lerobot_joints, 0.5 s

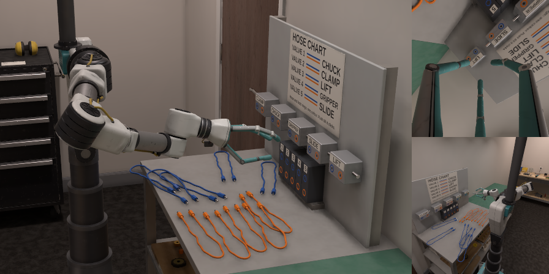R joints 91 107 -124 138 -25 -39 85, 511 -429 303, 95 -8 -30, 31 27 91, 60, tips 0 -37 200, 31 18 200, -31 18 199. Torso joints 456. Base. Camera -233 -2191 1025, 28 90 -34, 96 -29 1
{"j1.pos": 91.2, "j2.pos": 107.0, "j3.pos": -124.4, "j4.pos": 137.7, "j5.pos": -24.7, "j6.pos": -38.6, "j7.pos": 85.1, "grip.pos": 34, "thumb_x.pos": 0.0, "thumb_y.pos": -36.5, "thumb_z.pos": 199.6, "index_x.pos": 31.2, "index_y.pos": 18.0, "index_z.pos": 199.7, "middle_x.pos": -31.4, "middle_y.pos": 18.1, "middle_z.pos": 199.2, "t1.pos": 456.5, "forward.pos": 0.0, "left.pos": 0.0, "turn_left.pos": 0.0}

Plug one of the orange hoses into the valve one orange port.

{"j1.pos": 82.3, "j2.pos": 87.6, "j3.pos": -123.8, "j4.pos": 136.6, "j5.pos": -12.1, "j6.pos": -45.2, "j7.pos": 72.1, "grip.pos": 34, "thumb_x.pos": 0.0, "thumb_y.pos": -36.3, "thumb_z.pos": 199.1, "index_x.pos": 31.6, "index_y.pos": 18.0, "index_z.pos": 199.5, "middle_x.pos": -31.5, "middle_y.pos": 17.7, "middle_z.pos": 199.3, "t1.pos": 456.9, "forward.pos": 0.0, "left.pos": -0.1, "turn_left.pos": 0.0}
